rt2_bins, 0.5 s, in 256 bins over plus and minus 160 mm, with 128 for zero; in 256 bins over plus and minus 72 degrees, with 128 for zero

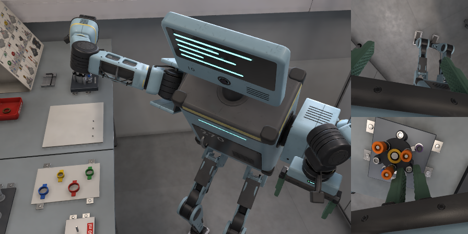R -3 -780 83, 19 -8 -98, -36 -93 1, 14. L 319 292 244, 0 0 -100, 0 -100 0, 110. Base. Camera 909 260 951, -65 -38 -66, -53 85 3

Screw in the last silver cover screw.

0 123 130 157 128 129 131 223 128 128 128 128 128 128 0 128 128 128
